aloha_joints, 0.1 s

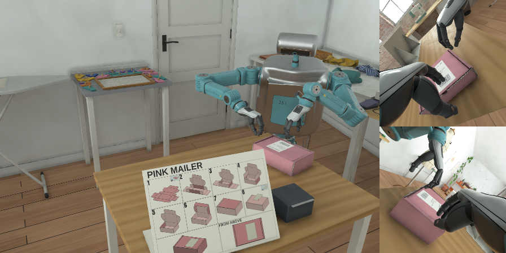R joints 99 62 -85 110 95 -29 -9, 591 -155 108, 25 33 -91, 55 73 41, 8, tips 15 35 125, 21 58 125, 4 58 126. L joints 87 15 -54 100 55 -96 31, 558 7 115, -7 6 -100, -79 61 9, 67, tips 15 -5 124, 21 -87 126, 5 -89 126. Torso joints 148. Base. Camera 2124 -117 801, -89 -22 -41, -24 97 1
[1.514, 0.259, -0.944, 1.748, 0.963, -1.669, 0.536, 0.70, 0.015, -0.005, 0.124, 0.021, -0.087, 0.126, 0.005, -0.089, 0.126, 1.736, 1.074, -1.480, 1.917, 1.652, -0.510, -0.165, 0.08, 0.015, 0.035, 0.125, 0.021, 0.058, 0.125, 0.004, 0.058, 0.126, 0.148, 0.000, 0.000, 0.000]

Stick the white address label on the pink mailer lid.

[1.516, 0.263, -0.937, 1.755, 0.967, -1.671, 0.537, 0.71, 0.015, -0.005, 0.124, 0.021, -0.088, 0.126, 0.004, -0.088, 0.125, 1.755, 1.082, -1.486, 1.923, 1.669, -0.518, -0.167, 0.08, 0.015, 0.035, 0.125, 0.022, 0.058, 0.125, 0.004, 0.058, 0.125, 0.148, 0.000, 0.000, 0.000]
